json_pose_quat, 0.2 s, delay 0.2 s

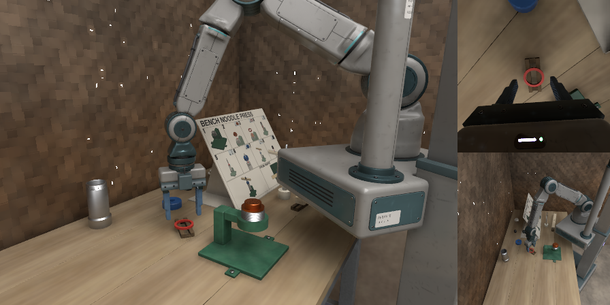R 246 441 49, 1 0 -100, 2 -100 0, 68. Base. Camera -492 561 390, 92 -30 -24, -31 -95 0
{"arm": {"position": [0.246, 0.441, 0.049], "rotation": [0.002, 1.000, 0.011, 0.003], "gripper": 0.068}, "base": [0.000, 0.000, 0.000]}

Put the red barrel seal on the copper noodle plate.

{"arm": {"position": [0.246, 0.440, 0.026]}}
